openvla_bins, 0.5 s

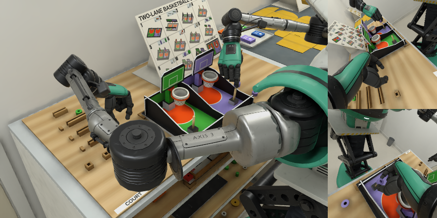R 258 -96 1081, 21 81 55, -28 58 -76, 9, tips 15 29 125, 15 63 125, 7 43 73, -9 41 64, -21 39 58. L -122 29 894, 10 84 54, -70 44 -56, 14, tips 15 -27 124, 15 -68 125, 7 -44 74, -10 -41 66, -21 -39 59. Base. Camera 707, 0 -78 -62

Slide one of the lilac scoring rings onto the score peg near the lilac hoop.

126 131 128 128 127 129 17 128 128 128 128 128 128 128 128 128 128 128 128 128 128 128 128 128 128 128 128 128 35 128 128 128 128 128 128 128 128 128 128 128 128 128 128 128 128 128 128
